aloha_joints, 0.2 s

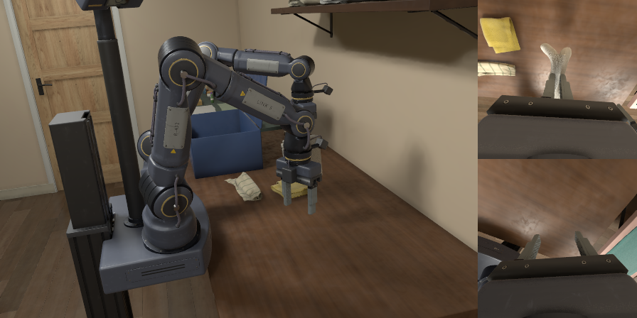R joints -15 12 -18 111 -19 58 -22, 392 -259 223, 0 1 -100, 49 -87 -1, 70. L joints -22 41 10 67 -24 83 35, 520 30 305, 0 0 -100, -1 -100 0, 9. Torso joints 546. Base. Camera 52 -1200 711, 19 92 -33, 97 -23 -8
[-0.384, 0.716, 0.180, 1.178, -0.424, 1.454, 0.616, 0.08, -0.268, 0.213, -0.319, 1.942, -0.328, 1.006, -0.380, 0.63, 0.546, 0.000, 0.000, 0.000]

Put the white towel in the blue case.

[-0.380, 0.621, 0.188, 1.234, -0.403, 1.492, 0.617, 0.05, -0.268, 0.213, -0.319, 1.942, -0.329, 1.007, -0.380, 0.63, 0.546, 0.000, 0.000, 0.000]
